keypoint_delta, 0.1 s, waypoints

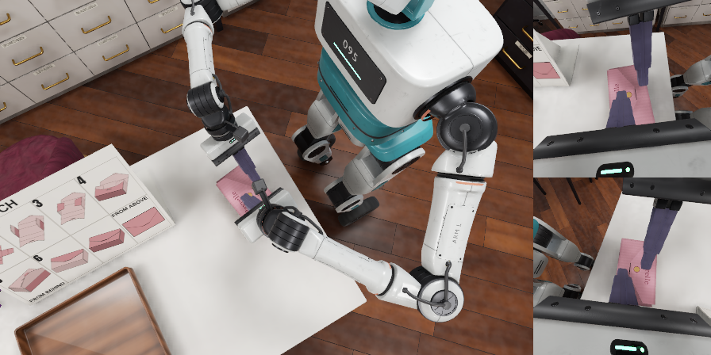R -61 866 270, 34 86 -38, -78 3 -62, 0. L -79 866 209, -38 82 44, 78 3 62, 0. Base. Camera 1793, -3 95 30, 100 3 0

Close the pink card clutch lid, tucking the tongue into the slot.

R485474519530501527468504477 L520474480530502522468498472 B500500500
